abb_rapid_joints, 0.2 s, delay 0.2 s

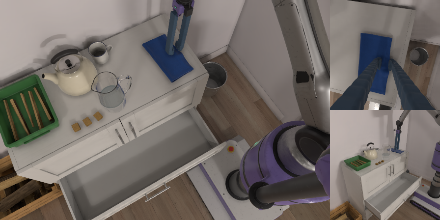R joints -3 48 99 10 34 -9, 756 83 881, -1 10 -99, 7 -99 -10, 30. Torso joints 255. Camera 94 528 2021, 32 -19 -93, -50 -87 1
MoveAbsJ [-3.3,47.7,98.5,10.3,34.2,-9.1], vmax, fine, tool0;
g_MoveTo 29.5;
Set_torso [255.0];

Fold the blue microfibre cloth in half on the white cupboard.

MoveAbsJ [-3.3,47.7,98.4,11.3,34.3,-9.9], vmax, fine, tool0;
g_MoveTo 20.8;
